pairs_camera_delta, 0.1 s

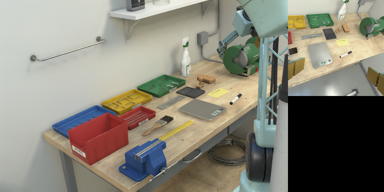R 437 -204 1547, 0 51 86, 94 -29 18, 176. Base. Camera 873, -7 -91 -42

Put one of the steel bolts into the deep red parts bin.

position x=+0 y=+0 z=+0 rotation rx=+0.0 ry=-0.5 rz=+0.3 grip=+1 | base forward=-18 left=-59 turn_left=+4.8
